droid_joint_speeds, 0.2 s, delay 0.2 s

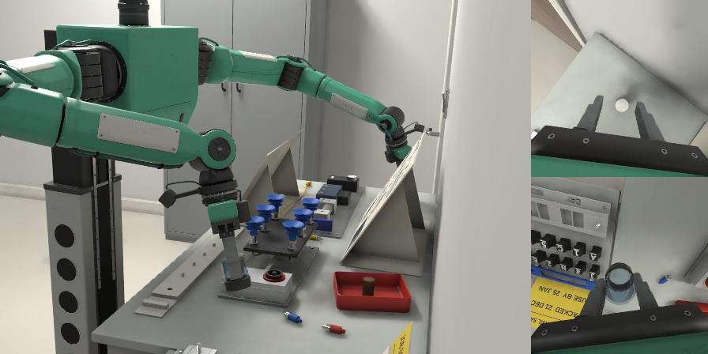R joints 93 74 -109 119 -114 69 -157, 528 -407 150, 28 -10 -95, -44 87 -22, 42. L joints 74 67 -94 72 -107 55 46, 654 642 76, 30 21 -93, 54 -84 -1, 50. Torso joints 732. Base. Camera 935 -1285 575, -36 90 -26, 92 38 3

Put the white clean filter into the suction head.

[0.00, 0.00, 0.00, 0.00, 0.00, 0.00, 0.00, 0.71, 0.00, 0.00, 0.00, 0.00, 0.00, 0.00, 0.00, 0.54, 0.000, 0.000, 0.000, 0.00]
